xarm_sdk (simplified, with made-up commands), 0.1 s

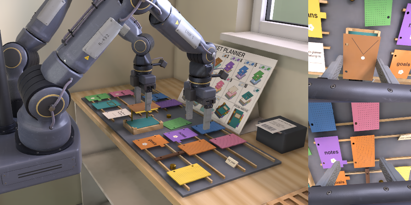R 525 -231 110, 0 0 -100, 1 -100 0, 83. L 445 4 101, -1 0 -100, 1 -100 0, 69. Base. Camera -88 -1059 552, 45 82 -35, 88 -48 1
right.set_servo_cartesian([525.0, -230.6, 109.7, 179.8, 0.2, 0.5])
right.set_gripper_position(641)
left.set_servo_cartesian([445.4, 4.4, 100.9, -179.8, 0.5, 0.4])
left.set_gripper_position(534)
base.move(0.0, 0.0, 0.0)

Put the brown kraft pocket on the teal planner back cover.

right.set_servo_cartesian([525.1, -230.4, 109.6, 179.8, 0.2, 0.5])
left.set_servo_cartesian([445.0, 1.3, 93.2, -180.0, 0.5, 0.5])
left.set_gripper_position(471)
base.move(0.0, -0.1, 0.0)
